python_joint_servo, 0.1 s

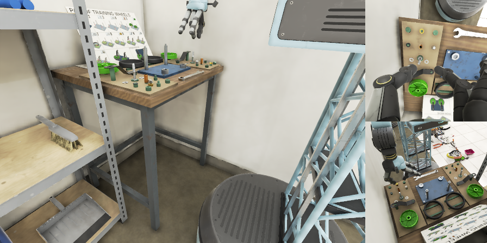R joints 61 39 33 103 -28 47 -104, 590 -387 969, -1 1 -100, 0 100 1, 42, tips 0 -35 176, 30 124 157, 0 31 178, -30 124 158. Torso joints 530. Base. Camera 146 586 1012, 40 -78 -49, -88 -48 3
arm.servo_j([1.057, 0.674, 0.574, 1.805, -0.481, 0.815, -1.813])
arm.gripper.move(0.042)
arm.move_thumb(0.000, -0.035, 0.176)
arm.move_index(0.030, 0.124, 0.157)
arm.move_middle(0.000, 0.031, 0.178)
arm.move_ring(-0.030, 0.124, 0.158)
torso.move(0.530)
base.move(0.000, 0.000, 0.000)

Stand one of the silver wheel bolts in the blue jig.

arm.servo_j([1.033, 0.736, 0.546, 1.754, -0.508, 0.796, -1.809])
arm.gripper.move(0.038)
arm.move_thumb(0.000, -0.034, 0.176)
arm.move_index(0.030, 0.125, 0.156)
arm.move_middle(0.000, 0.030, 0.178)
arm.move_ring(-0.030, 0.125, 0.158)
